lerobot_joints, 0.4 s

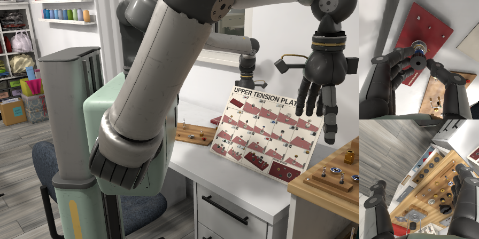R joints 155 18 -123 94 -84 59 60, 467 -131 376, 0 0 -100, 0 100 0, 126, tips 0 -75 145, 23 74 147, 0 74 147, -23 74 147. L joints -22 116 -6 67 -72 34 149, 390 727 114, 0 0 -100, -30 -95 0, 27, tips 0 22 145, 23 -17 146, 0 -23 147, -23 -16 146. Torso joints 565. Base. Camera 260 -788 629, -12 93 -35, 99 11 -4
{"right_j1.pos": 154.8, "right_j2.pos": 18.3, "right_j3.pos": -123.2, "right_j4.pos": 93.9, "right_j5.pos": -83.9, "right_j6.pos": 59.0, "right_j7.pos": 59.9, "right_grip.pos": 100, "right_thumb_x.pos": 0.0, "right_thumb_y.pos": -75.3, "right_thumb_z.pos": 145.1, "right_index_x.pos": 23.0, "right_index_y.pos": 73.6, "right_index_z.pos": 146.7, "right_middle_x.pos": 0.0, "right_middle_y.pos": 73.6, "right_middle_z.pos": 146.7, "right_ring_x.pos": -23.0, "right_ring_y.pos": 73.6, "right_ring_z.pos": 146.7, "left_j1.pos": -21.5, "left_j2.pos": 116.3, "left_j3.pos": -5.9, "left_j4.pos": 67.3, "left_j5.pos": -71.7, "left_j6.pos": 33.6, "left_j7.pos": 149.1, "left_grip.pos": 21, "left_thumb_x.pos": 0.0, "left_thumb_y.pos": 21.7, "left_thumb_z.pos": 145.1, "left_index_x.pos": 23.0, "left_index_y.pos": -17.1, "left_index_z.pos": 146.1, "left_middle_x.pos": 0.0, "left_middle_y.pos": -22.9, "left_middle_z.pos": 147.4, "left_ring_x.pos": -23.0, "left_ring_y.pos": -15.7, "left_ring_z.pos": 145.7, "t1.pos": 564.9, "forward.pos": 0.0, "left.pos": 0.0, "turn_left.pos": 0.0}

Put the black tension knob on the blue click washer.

{"right_j1.pos": 154.8, "right_j2.pos": 18.2, "right_j3.pos": -123.2, "right_j4.pos": 93.9, "right_j5.pos": -83.9, "right_j6.pos": 59.0, "right_j7.pos": 59.9, "right_grip.pos": 100, "right_thumb_x.pos": 0.0, "right_thumb_y.pos": -75.3, "right_thumb_z.pos": 145.1, "right_index_x.pos": 23.0, "right_index_y.pos": 73.6, "right_index_z.pos": 146.8, "right_middle_x.pos": 0.0, "right_middle_y.pos": 73.6, "right_middle_z.pos": 146.8, "right_ring_x.pos": -23.0, "right_ring_y.pos": 73.6, "right_ring_z.pos": 146.8, "left_j1.pos": -21.6, "left_j2.pos": 116.0, "left_j3.pos": -5.7, "left_j4.pos": 67.5, "left_j5.pos": -71.8, "left_j6.pos": 33.2, "left_j7.pos": 150.2, "left_grip.pos": 10, "left_thumb_x.pos": 0.0, "left_thumb_y.pos": 18.7, "left_thumb_z.pos": 144.1, "left_index_x.pos": 23.0, "left_index_y.pos": -18.2, "left_index_z.pos": 146.1, "left_middle_x.pos": 0.0, "left_middle_y.pos": -15.9, "left_middle_z.pos": 145.4, "left_ring_x.pos": -23.0, "left_ring_y.pos": -16.8, "left_ring_z.pos": 145.7, "t1.pos": 564.9, "forward.pos": 0.0, "left.pos": 0.0, "turn_left.pos": 0.0}
